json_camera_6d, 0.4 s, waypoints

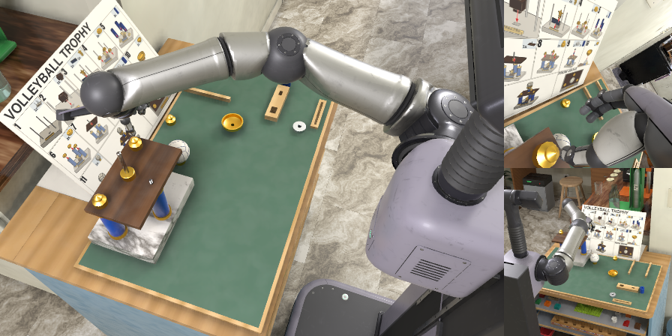R -238 -96 857, 1 56 83, 3 -83 56, 42, tips 13 12 105, 20 67 105, 6 67 105, -8 33 56. Base. Camera 866, -1 -56 -83
{"arm": {"position": [-0.238, -0.096, 0.857], "rotation": [-0.999, -0.023, 0.023, 0.031, -0.828, 0.560], "gripper": 0.042, "thumb": [0.013, 0.012, 0.105], "index": [0.020, 0.067, 0.105], "middle": [0.006, 0.067, 0.105], "ring": [-0.008, 0.033, 0.056]}, "base": [0.000, 0.000, 0.000]}

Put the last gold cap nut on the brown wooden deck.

{"arm": {"position": [-0.214, -0.199, 0.956], "rotation": [-0.997, -0.054, 0.046, 0.071, -0.824, 0.562], "gripper": 0.042, "thumb": [0.013, 0.012, 0.105], "index": [0.020, 0.067, 0.105], "middle": [0.006, 0.067, 0.105], "ring": [-0.008, 0.033, 0.056]}, "base": [0.000, 0.000, 0.000]}
